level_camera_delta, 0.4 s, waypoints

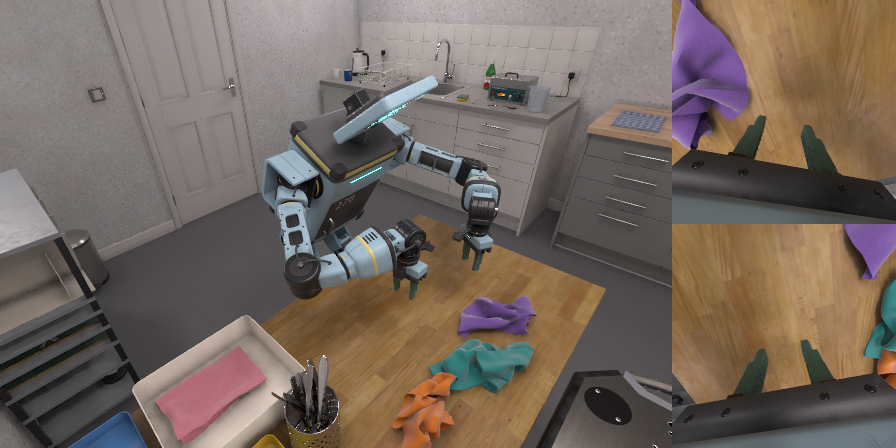R 176 788 831, -1 100 0, 70 1 -71, 46. L 418 790 964, 0 100 0, -27 0 96, 50. Base. Camera 1651, -2 54 84, 100 4 0

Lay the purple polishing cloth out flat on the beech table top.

R524488461500477499500 L558519432499557500496 B500500500
